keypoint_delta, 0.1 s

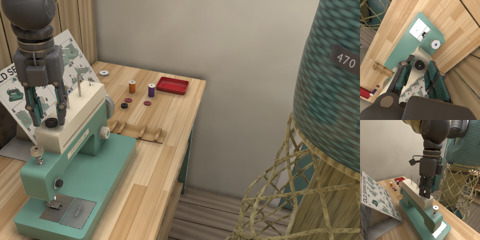R -251 410 570, 0 100 0, -98 0 -19, 37. Base. Camera 694, 5 58 81, 100 -9 0

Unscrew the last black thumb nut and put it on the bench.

R499507501
